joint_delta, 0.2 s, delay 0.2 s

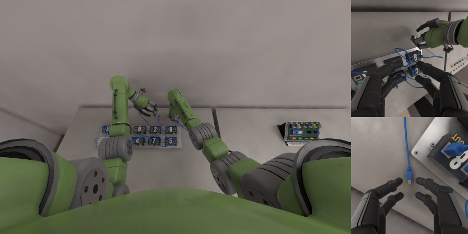R joints -23 18 36 30 31 -101 -74, 551 0 44, 0 0 -100, -61 79 0, 27, tips 19 -22 146, 18 21 147, -18 21 147, -18 -22 147. L joints 9 -14 81 34 82 -140 131, 494 148 203, -8 -47 -88, -18 -86 47, 27, tips 19 22 146, 18 -21 147, -18 -21 146, -18 21 147. Torso joints 810. Base. Head 0 60. Camera 100 1 839, 49 0 -87, 0 -100 0

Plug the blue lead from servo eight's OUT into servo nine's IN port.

R501502497499499503498499t500500500i500500500m500500500r500500500 L500500500500500500500501t500499500i500500500m500501500 B500500500 E499500
